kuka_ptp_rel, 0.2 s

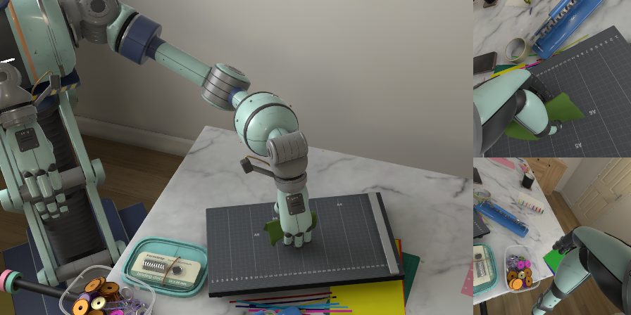R joints 108 20 -87 107 -108 92 -93, 514 11 1047, 0 0 -100, 100 0 0, 96, tips 15 -12 123, 21 106 124, 4 106 125, -13 107 122. L joints 58 41 -34 61 53 -91 -5, 623 430 823, -40 7 -91, -90 14 40, 22, tips 15 -28 124, 21 -65 126, 4 -65 125, -13 -66 122. Torso joints 321. Camera 1459 49 1891, -69 24 -68, 39 92 -8

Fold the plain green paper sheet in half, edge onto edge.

R: PTP_REL {A1 0.03, A2 -0.05, A3 0.01, A4 0.02, A5 0.01, A6 0.05, A7 0.06}
L: PTP_REL {A1 -4.57, A2 2.40, A3 2.94, A4 5.95, A5 0.82, A6 5.78, A7 1.65}
L: GRIP(28.6)
L: SET_thumb({thumb_x 0.2, thumb_y 4.0, thumb_z 0.3})
L: SET_index({index_x 0.0, index_y -3.6, index_z 0.0})
L: SET_middle({middle_x 0.0, middle_y -3.8, middle_z 0.0})
L: SET_ring({ring_x 0.0, ring_y -3.2, ring_z 0.0})
